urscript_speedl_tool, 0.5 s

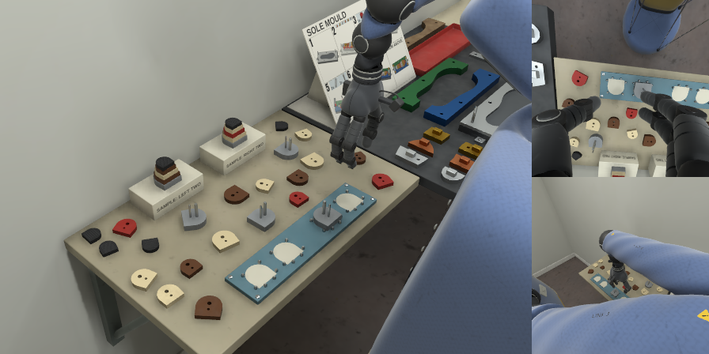R 210 784 1073, 0 100 -1, -63 -1 -78, 65, tips 0 -44 177, 15 43 178, -15 43 178. Base. Camera 967, 1 63 78, 100 -1 0

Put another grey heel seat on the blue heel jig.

speedl(in_tool([-0.138, 0.174, 0.043, 0.00, 0.00, 0.00]), a=5)
rq_move(146)
set_thumb([0.000, 0.000, 0.000])
set_index([0.000, 0.000, 0.000])
set_middle([0.000, 0.000, 0.000])
set_base([0.000, 0.000, 0.000])
